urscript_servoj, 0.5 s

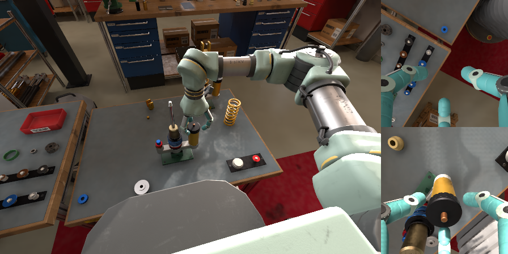R joints 91 31 -94 105 -123 106 33, 473 -119 906, -2 -1 -100, -99 -13 2, 58, tips 0 -37 147, 32 18 147, -32 18 146. L joints 145 71 -113 118 -113 137 -124, 334 379 1130, 0 0 -100, -49 -87 0, 52, tips 0 34 147, 29 -17 147, -29 -17 146. Torso joints 329. Base. Head -13 50. Camera 100 -16 1363, 62 -15 -77, -23 -97 0
servoj([1.5846, 0.5344, -1.6333, 1.8282, -2.1419, 1.8483, 0.5746]) # right
rq_move(152) # right
set_thumb([0.000, -0.037, 0.147]) # right
set_index([0.032, 0.018, 0.147]) # right
set_middle([-0.032, 0.018, 0.146]) # right
servoj([2.5269, 1.2390, -1.9725, 2.0525, -1.9769, 2.3971, -2.1643]) # left
rq_move(162) # left
set_thumb([0.000, 0.034, 0.147]) # left
set_index([0.029, -0.017, 0.147]) # left
set_middle([-0.029, -0.017, 0.146]) # left
set_torso([0.329])
set_base([0.000, 0.000, 0.0000])
set_head([-0.2310, 0.8716])

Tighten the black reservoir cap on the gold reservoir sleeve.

servoj([1.6966, 0.5239, -1.7938, 1.8362, -1.9997, 1.6701, -0.6396]) # right
rq_move(151) # right
set_thumb([0.000, -0.036, 0.147]) # right
rq_move(163) # left
set_base([0.000, 0.000, 0.0003])
